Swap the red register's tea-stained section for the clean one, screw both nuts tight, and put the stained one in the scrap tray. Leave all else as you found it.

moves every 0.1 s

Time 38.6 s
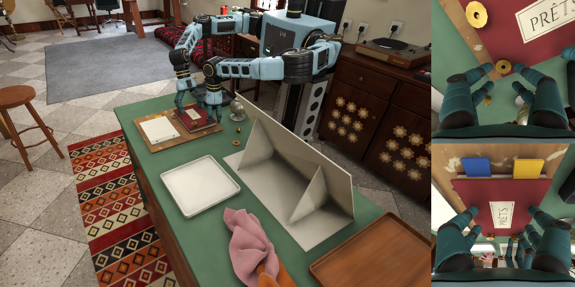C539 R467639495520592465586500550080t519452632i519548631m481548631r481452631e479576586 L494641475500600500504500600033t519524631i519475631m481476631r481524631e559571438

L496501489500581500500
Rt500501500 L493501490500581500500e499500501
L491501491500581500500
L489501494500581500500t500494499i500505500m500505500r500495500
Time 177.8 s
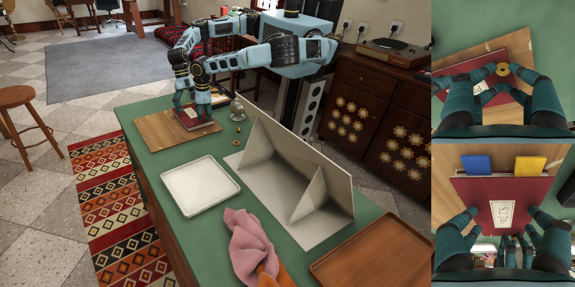C539 R465639497520592465587500549080t519452631i519548631m481548632r481452631e476582589 L482641478500600499509499400017t519516630i519483630m481495627r481505627e549563449

L503501514500581500500e498505501
L505501513500582500500e499504500
R501505501t500501501i500502501 L507501512500582500500e502501498
L509501510500582500500
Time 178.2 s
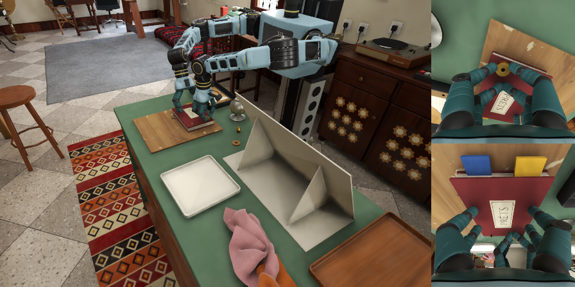C539 R465639497520592465587500549080t519452631i519548631m481548632r481452631e476582589 L483641481500600499428499430016t519516630i519484630m481495627r481505627e549565448

L511501508500582500500
Ri500502500 L513501506501582499500
L514501503501582499500
L514501500500582499500
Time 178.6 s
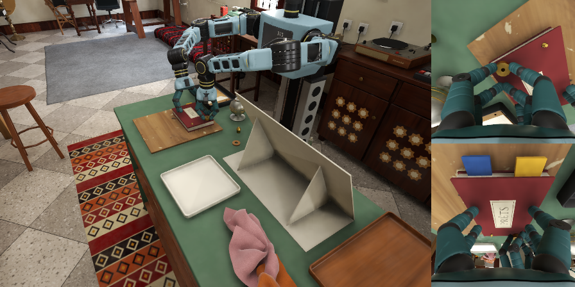C539 R464639497519592465587500549080t518453631i519548631m481548632r481452631e476581589 L487641483500600500401500513016t520516630i519484630m481495627r481505627e551566446

L513501497500581500500
L512501494500581500500
L511501492500578499500e508502492
Rt501499499 L508500491500571499500
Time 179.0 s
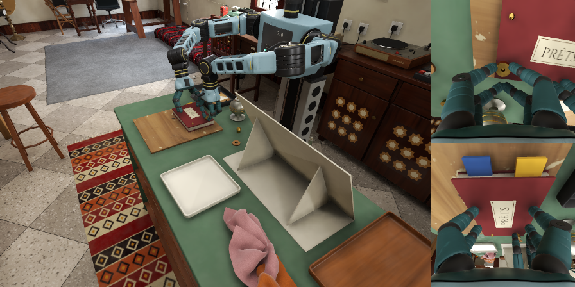C539 R465639497519592465587501549080t518453632i519549631m481548632r481452631e476582590 L490641481500600500447500585016t520516630i519484630m481495627r481505627e554567443

L507500491500564499500
Rt501498499 L505501491500560499500
Rt501498500i500500501 L504501491500558500500t499480491i501528485r500482489
L502501490500558500500i501529485
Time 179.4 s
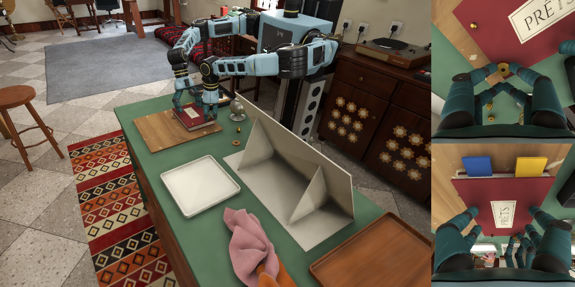C539 R465639497520591465587500549081t519452631i519549631m481548632r481452631e476582589 L491641478500600500513500599016t520516630i519484630m481495627r481505627e555568441

L500501490500558500500i501529484
L498500490500558499500i502529484
L497500491499557499500i502529484e499501501
Ri500500499 L496500492499557500500i502529484e496500503
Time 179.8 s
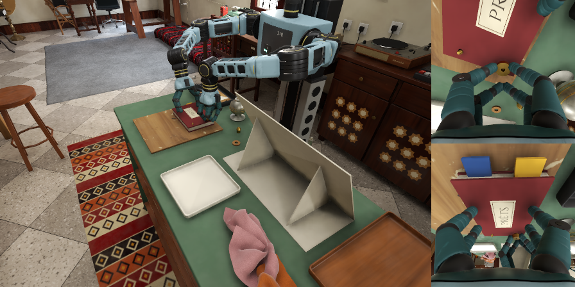C539 R465639497520591465587500549081t519451631i519548632m481548632r481452631e476582589 L489641476500600500569500572016t520516630i519484630m481495627r481505627e556570441

L495500493500557500500i502529484
L494501493500558500500i502529484
Rt500501501 L493501494500558500500i502529484
L493500496500558500500i502529484
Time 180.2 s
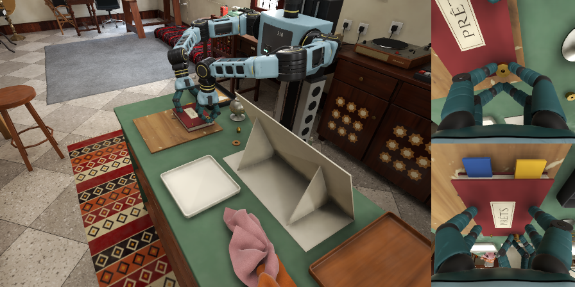C539 R465639497519591464587501549082t519451631i519549630m481548632r481452631e476582589 L487641474500600500598500518015t520515630i519484630m481495627r481505627e555571442

Ri500499501 L494500497500549500500i502529484
L497500499500532500500i502529484
Lt499488495i502525486m500520488r500480488
Rt501502500 Lt499490496i500520490m500519489
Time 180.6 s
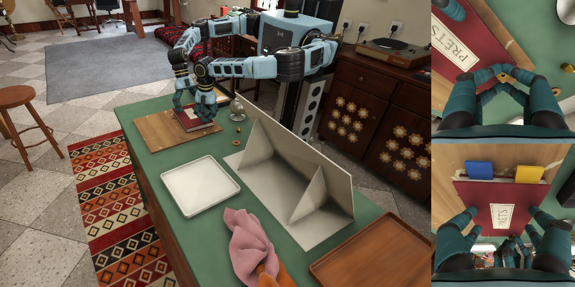C539 R465639497520591464587500549082t518450631i519548631m481548632r481452631e476582589 L485640475500600500597500476000t519504626i519494626m481495627r481505627e554571442

Rt501503500 Li500519490m500520488
hold
L500503496499500500500t499509504i500496504m500496504r500504504
Rt501503500 L500501499500500500500r500503504
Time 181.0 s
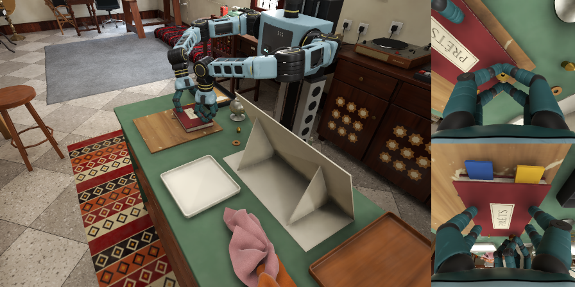C539 R465639497520591464587500549082t519451631i519549631m481548632r481452631e476582589 L485640475500600500597500474000t519505627i519494627m481495627r481506628e554571442

Lt500509504i500497504m500498504
Li500499503m500501502r500498502
Rt500503500 Lm500504501r500496501
Ri500498501 L501503498499498500500t500508500i500482502m500486500r500514500
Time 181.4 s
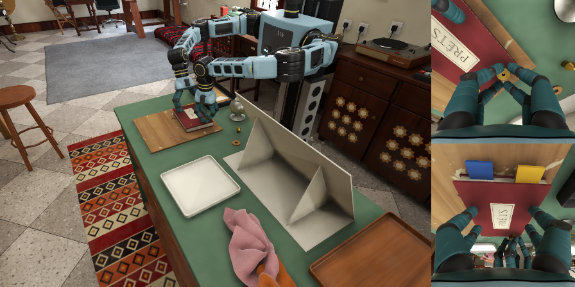C539 R465639497520591465587500549081t519452631i519549631m481548632r481452631e476582589 L485640475500600501597500474003t519514631i519495629m481493632r481507632e553571442

Rt500503501 L502504497499496500500t500511500i500475501m500483499r500517499
L503505496499485500500i500472501m500484499r500516499
L506504497499464500500i500478500
L510502500500443500500i500496500r500504500
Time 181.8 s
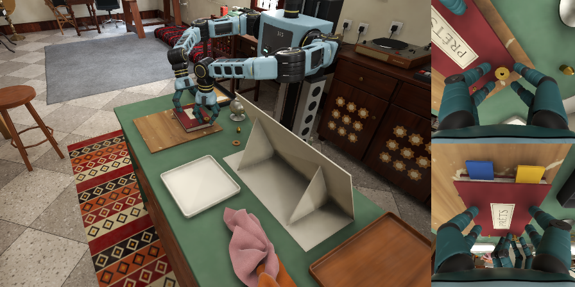C539 R464639497519592465587500549081t519453631i519549631m481548632r481452631e476582589 L486641474500600500599500489038t519524631i519470630m481477631r481523631e554572442

Ri500497500 L512501503500429500500i500505500
L512502505500422500500
L511502507500420500500i500505501e503494498
Ri500496500 L509501508500419500500e501492500
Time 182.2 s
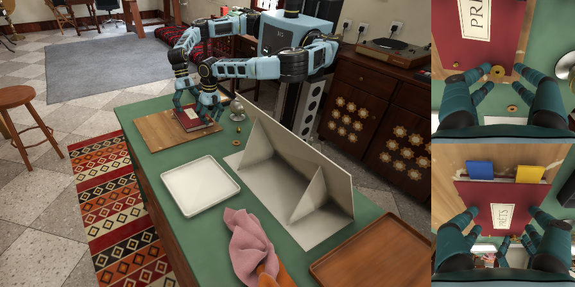C539 R465639497519592465587501549080t519452631i519549631m481548632r481452631e476582590 L489641475500600500577500564035t519525631i519473631m481476631r481524631e556571440

L507500510500420500500i500503500
Rt500501500 L505500511500419500500
Ri500496501 L503501513501420500500i500505499
L500501513501419500500i500506499
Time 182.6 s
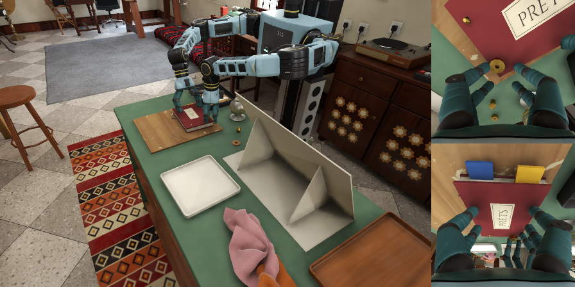C539 R465639497519592465587501549081t519452631i519549631m481548632r481452631e476582590 L491641478500600500499500600036t519525631i519472631m481476631r481524631e555569441

L496501512500419500500i500506499e492495508
Ri500495501 L493501511500419500500i500506499e490495510
L490500510500420500500e488495512
L489500508500420500500t500491500i500501500m500505500r500495500e490495511
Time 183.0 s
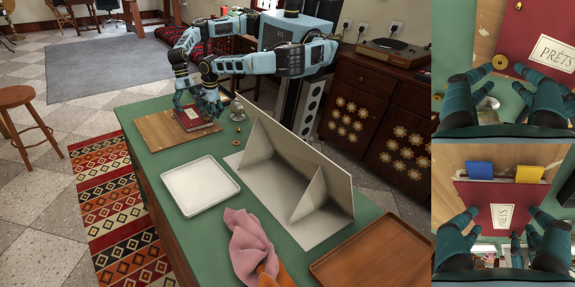C539 R465639497519592465587500549080t518452631i519549631m481548632r481452631e476582589 L490641482500600500422500562031t519525631i519478631m481476631r481524631e553568444

L489500505500420500500t500490500i500498500
L490500503500428500500t500495500r500495500
L494500501500451500500t500496500m500505500r500495500
Lt499500500m500505500r500495500
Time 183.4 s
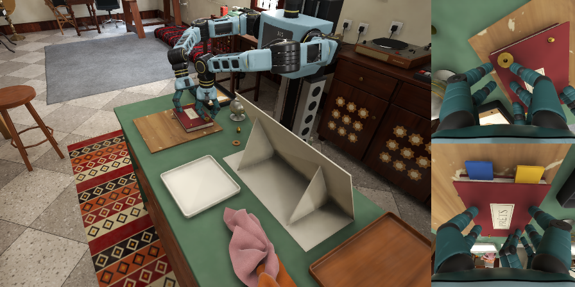C539 R465639497519592465587500549080t518452631i519549631m481548632r481452631e476582589 L486640484500600500401500489026t519518631i519476631m481481631r481519631e550567447

Ri500495501 Lt500499500i500501500m500501500r500499500
Lt500493497i500511498m500509497r500491497
Lt501485494i500522493m500518492r500481492
Rt501501500 Lt501478489i500530486m500528484r500472484
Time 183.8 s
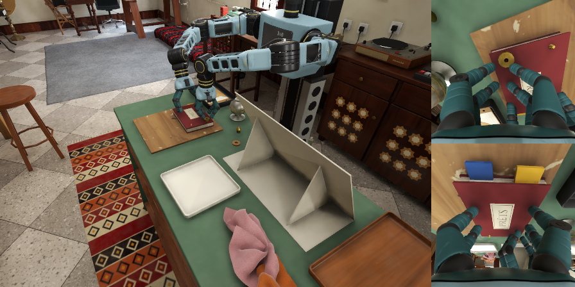C539 R465639497520591465587500549080t518452631i519549631m481548632r481452631e476582589 L485640484500600501402500480016t518516631i519484629m481489629r481511629e550567447

L502501499t501480490i500524488m500522487r500478487
L502501499500500500500t501483493i500515493m500517491r500483491
Lt501486495m500518491r500482491
hold
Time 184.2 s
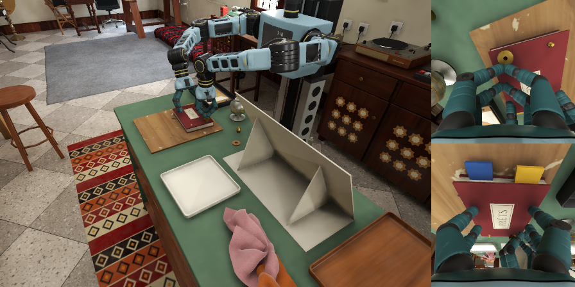C539 R465639497520591465587500549080t519452631i519548631m481548632r481452631e476582589 L485640484500600501402500480000t518508628i519495626m481494627r481505627e550566447

Lt501487494i500513493r500482490
Ri500495500 Lr500482489
hold
R501506500 Lt501494497i500506497m500510494r500490494
R501507500 Lt501509501i500491503m500493501r500507501
R501508500i500495501 Lt501521503i500478505m500479503r500522503
R501509499 Lt501523503i500476505m500477504r500523504
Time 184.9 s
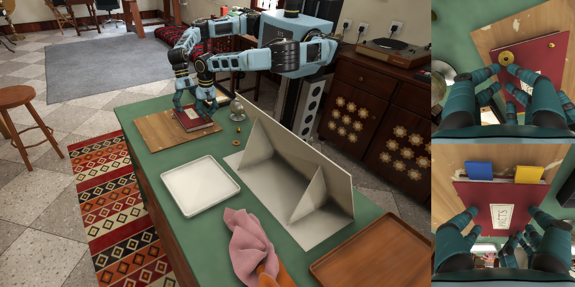C539 R465639497519591465587500549080t519452631i519548631m481548632r481452631e476582589 L485640484500600500402500480018t519518630i519484629m481485629r481515629e550566447

L501504494t500521502
L501504491500500500500t500510501
L500503490t500502500r500504500
L499502490t500497500
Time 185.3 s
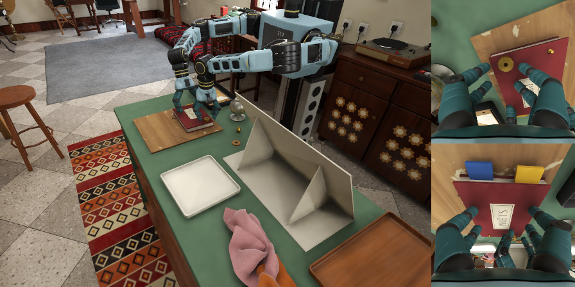C539 R465639497519592465587500549080t519452631i519548631m481548632r481452631e476582589 L486641482500600501402500480044t519532631i519471631m481471631r481528631e550567446

Rt500501501 L499501493
L500501495
L500501497
hold
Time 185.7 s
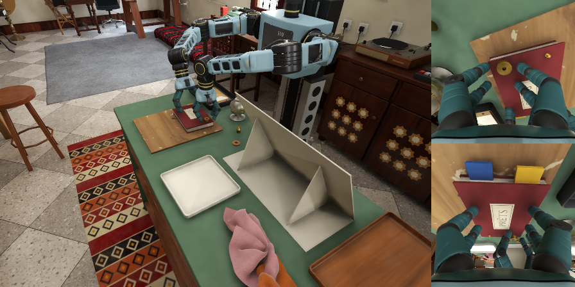C539 R465639497519592465587501549080t519452631i519548631m481548632r481452631e476582589 L485641480500600500402500480042t519529631i519471631m481471631r481529631e551567445

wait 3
Ri500495502
hold
L499502500
R502510500
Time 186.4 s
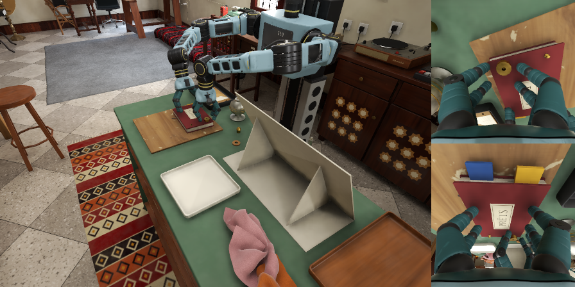C539 R465639497519592465587500549080t518452631i519548631m481548632r481452631e476582589 L485641480500600500402500480042t519529631i519471631m481471631r481529631e551567445

Ri500494501
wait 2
Ri500495501 L500501500i500501500m500502500r500499500
R501510499 Lt500495499i500508498m500509498r500491498
L499501501t500496500i500504500m500505500r500495500
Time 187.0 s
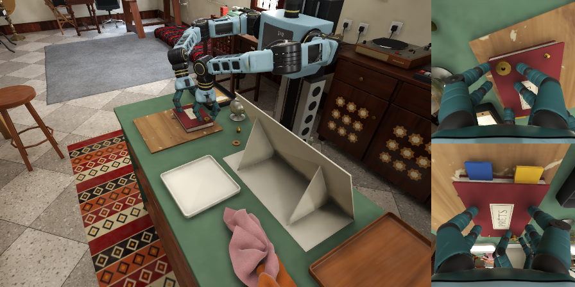C539 R465639497519592465587500549080t518452631i519548631m481548632r481452631e476582589 L485641480500600500402500480037t519527630i519474630m481475631r481526630e551567446

Lt500489500i500511500m500512500r500488500
Lt500489501i500510501r500491501
Rt501502500 Lt500496499i500507499m500508498r500493498
Lt500488495i500519493m500520492r500481492
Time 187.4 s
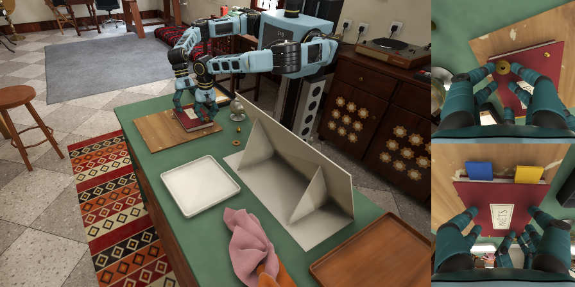C539 R465639497519592465587500549080t519452631i519548631m481548632r481452631e476582589 L485641480500600500402500480022t519519631i519481631m481484630r481516630e550567446

Lt500482491i500529485m500528485r500472485
Lt500481492i500529485m500526486
Lt500481492i500530485m500518490r500482491
hold
Ri500495500
Lr500483490
hold
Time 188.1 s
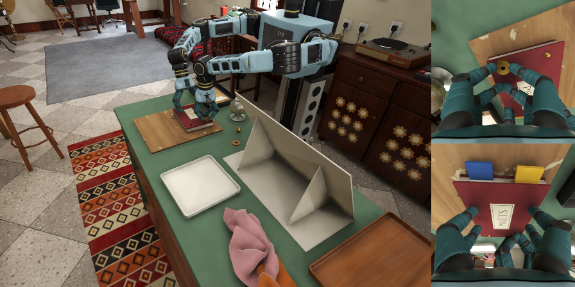C539 R465639497519592465587500549080t519452631i519548631m481548632r481452631e476582589 L485641480500600501402500480018t518517629i519483630m481495627r481505627e550567446

Rt500502501i500495501
hold
L500501500499501500500
L501501500499508500500
L502501500500516500500
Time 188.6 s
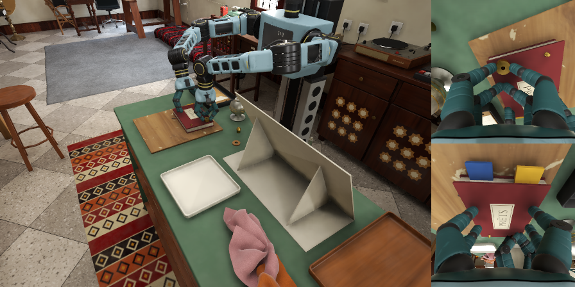C539 R465639497519592465587501549080t519452631i519548631m481548632r481452631e476582589 L485641480500600500402500482018t518517629i519483630m481495627r481505627e550567446

L503501500500522500500
L504501499500525500500
Ri500495502 L504501499500527500500
L504501499500527500500
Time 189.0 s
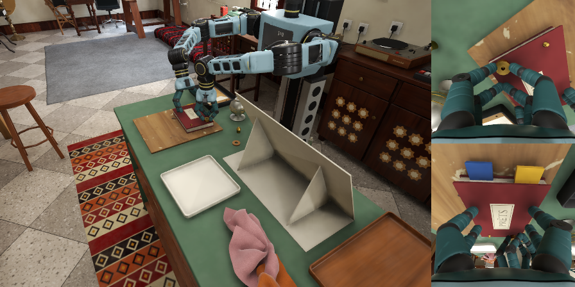C539 R465639497519592465587501549080t518452631i519548631m481548632r481452631e476582589 L486641480500600500400500508017t519516629i519483630m481495627r481505627e551568445

L504501499500527500500
L504501499500528500500
L504501498500528500500
L504501498500527500500
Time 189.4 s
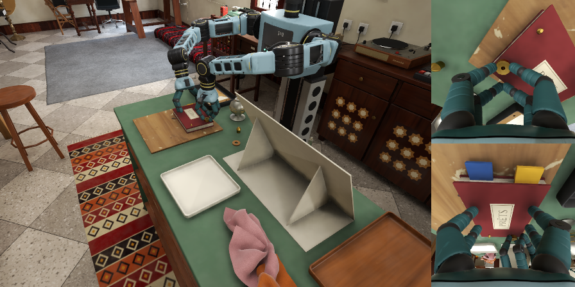C539 R465639497519592465587500549080t518452631i519548631m481548632r481452631e476582589 L488641480500600500407500537017t520516629i519483630m481495627r481505627e552568444

L503501498500522500500
Ri500495501 L502501498500517500500
L502501499500513500500
L501501499500511500500
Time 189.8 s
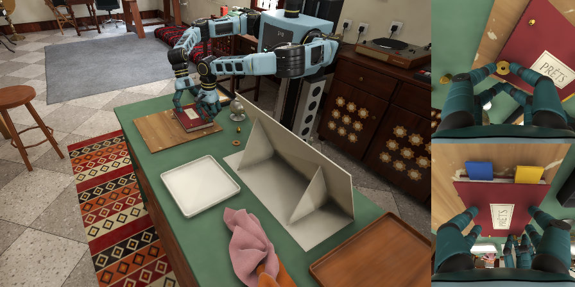C539 R465639497519592465587500549080t518452631i519548631m481548632r481452631e476582589 L488641479500600500417500555017t520516629i519483630m481495627r481505627e553569443

L501501499500510500500t499483493i500530484
R500501500500500500500 L500501500500498500500
hold
hold
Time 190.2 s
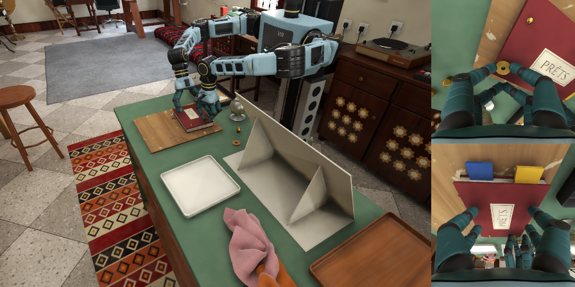C539 R465639497519592466587500549079t518452631i519547632m481548632r481452631e476582589 L489641479500600500418500557017t520517629i519483630m481495627r481505627e553569443

Ri500496500
hold
R501502500t501500500 L500501500500498500500t499489496i500519491m500511494r500489494
Ri500499499 L499501500500493500500t500498499i500503499m500502499r500498499
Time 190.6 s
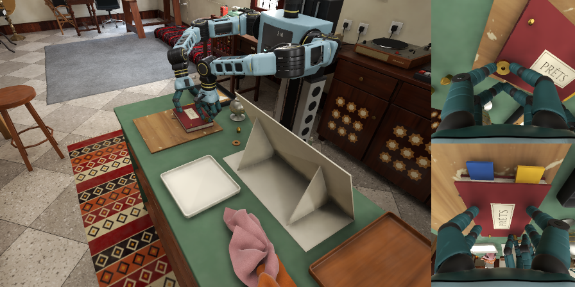C539 R464639497519592465587500549076t519453632i519545632m481548632r481452631e476581589 L488641479500600500417500555017t519517629i519483630m481495627r481505627e553569443

Rt500500499 L499501501500490500500t500502500i500498500m500498500r500502500
Ri500501499 Lt500504500i500496500m500496500r500504500
Rt500499499i500503500 L500497500t500508500i500493500m500489501r500511501
Rt500499500i500504500 L501487500t500509501i500492500m500486503r500514503
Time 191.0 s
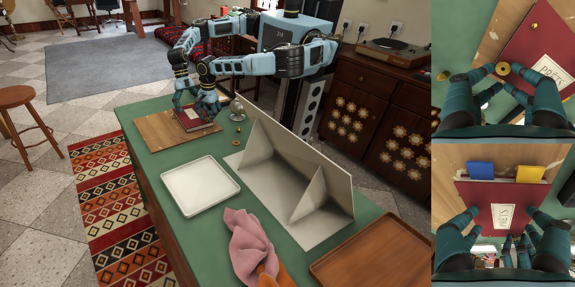C539 R464639497519592465587500549076t519453631i519545631m481548632r481452631e476582589 L488641479500600500412500548026t519521630i519479630m481491627r481510627e553568443

L508480497500501500500t500503501i500497500
Ri500504500 L523480491500505500500m500491503r500509503
L540486483500508500500t499498501m500494502
Rt500499500 L555495476500511500500r500504501
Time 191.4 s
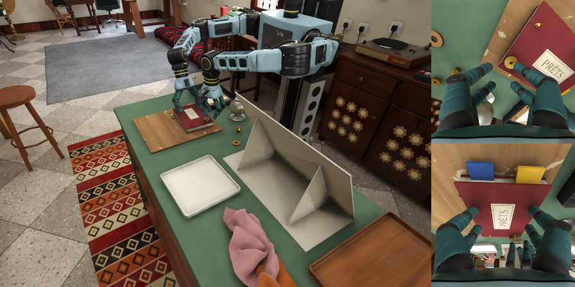C539 R464639497519592465587500549080t519452631i519548631m481548632r481452631e476582589 L493635477500600500414500551033t519524631i519475631m481478630r481522630e558565439

L564501472500511500500
L569504471500510499500
L570505473500507499500m500499500
L571507477e568505479
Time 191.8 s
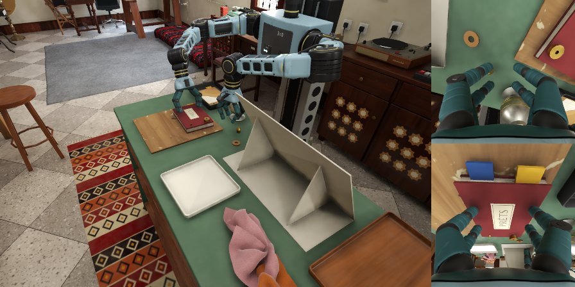C539 R464639497519592465587500549081t519452631i519549631m481548632r481452631e476582589 L514635468499600500420499560032t518524631i519476631m481476631r481524631e578566428

L571512487500504499500e566508485
Ri500500501 L569520502500504499500e557511491
Ri500499500 L560526514500505499500
Rt500500501 L543523518500504498500
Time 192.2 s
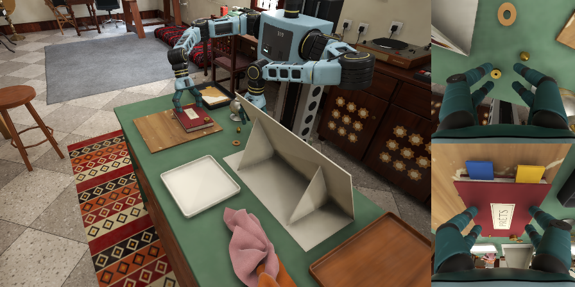C539 R465639497519592465587500549082t519451631i519549631m481548632r481452631e476582589 L535640466499600500423499564032t518524631i519476631m481476631r481524631e597569424

L526517516501503498500
Ri500499500 L514510510
Rt500501500 L507506506500501499500
hold
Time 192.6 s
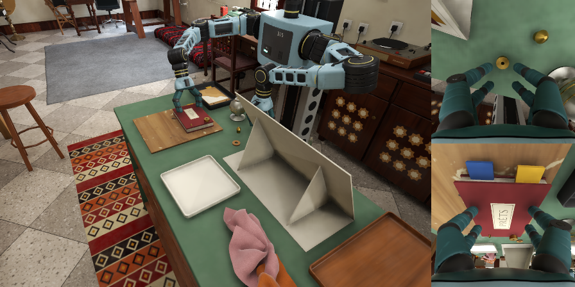C539 R464639497519592465587500549080t519452632i519548631m481548632r481452631e476582589 L542644470500600500424500566032t518524631i519476631m481476631r481524631e600571424

hold
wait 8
L501500502
hold
hold
